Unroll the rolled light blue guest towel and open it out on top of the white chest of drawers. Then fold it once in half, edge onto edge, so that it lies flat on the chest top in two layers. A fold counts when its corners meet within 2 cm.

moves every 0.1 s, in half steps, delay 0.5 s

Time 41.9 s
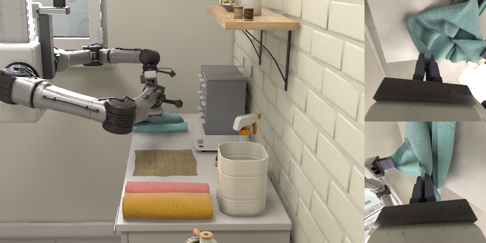C517 R474643752499563577512577437004e452616639 L469641809510593464500464407008e393605864

R493436438490502482500e478446452 L490436520497502482500
R492434439490502482500 L491434518495502481500
R490434443491502480500 L490434517497502482500
R489430449492504479500 L485430517498500480500
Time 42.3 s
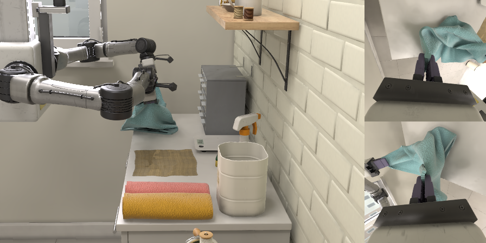C517 R471626740514569572518569430004e451598627 L468626814522590462495462408008e386600866

R486430454492504479500 L482430515499500478500
R481430458492504479500 L480428514499500478500
R478428463492504479500 L477428512501500479500
R473430467492504479500e471446478 L470432510502500478500
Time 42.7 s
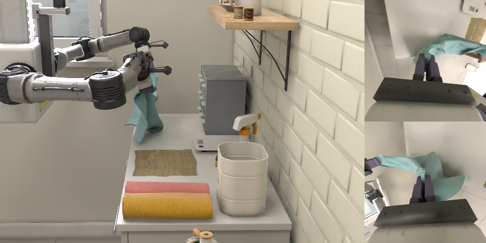C517 R470612727525570566526561425004e445588616 L466612818534585460488461409008e379598868

R466436470492504479500 L464438509501500479500
R455450478492504481500 L453448504500500481500
R448460485493506484500 L448458501500500484500
R456472492495504490500 L457472502502500489500
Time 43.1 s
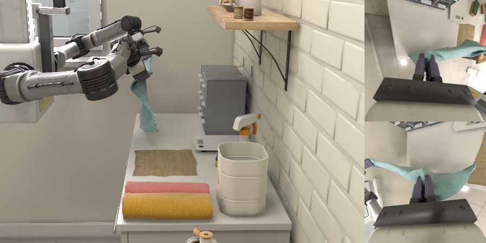C517 R466597718538569562533552421004e440578609 L462597821547578459482463409008e372595870

R470482496495502492500 L470484503501500494500
R488492497 L487492502499500497500
L496498502
hold
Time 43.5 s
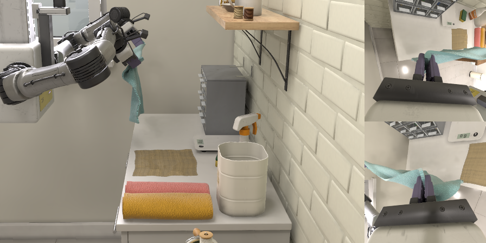C517 R457586713550566557537543418004e435568606 L453585821558571460477467408008e362593870

hold
hold
hold
hold
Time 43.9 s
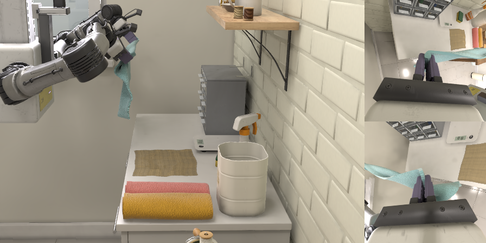C517 R453583713553565555537541417004e433566607 L449583821560569460476468408008e358593871

hold
hold
hold
hold
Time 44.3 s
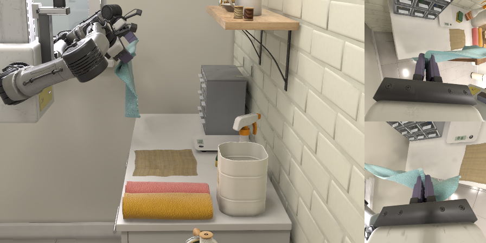C517 R453583713552565555537541417004e433566607 L449583821560569460476468408008e358593871

hold
hold
hold
hold
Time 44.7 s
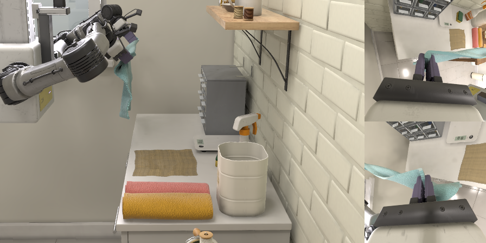C517 R453583713552565555537541417004e433566607 L449583821560569460476468408008e358593871

hold
hold
hold
hold
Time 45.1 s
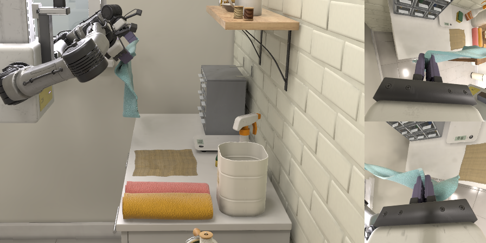C517 R453583713552565555537541417004e433566607 L449583821560569460476468408008e358593871

hold
hold
hold
hold
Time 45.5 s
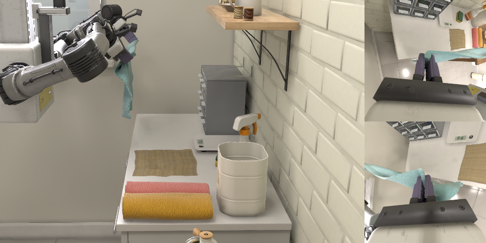C517 R453583713552565555537541417004e433566607 L449583821560569460476468408008e358593871

hold
hold
hold
hold
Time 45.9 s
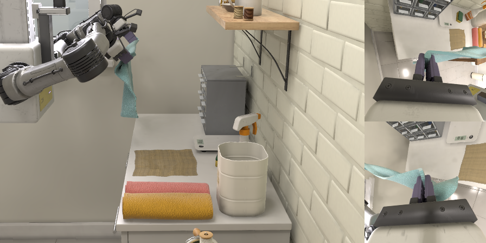C517 R453583713552565555537541417004e433566607 L449583821560569460476468408008e358593871

hold
hold
hold
hold
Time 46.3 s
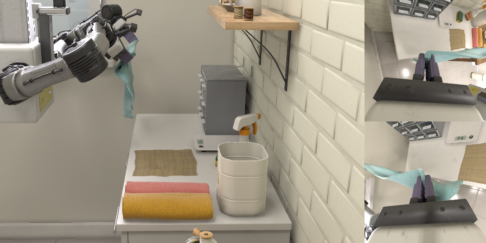C517 R453583713552565555537541417004e433566607 L449583821560569460476468408008e358593871

hold
hold
hold
hold
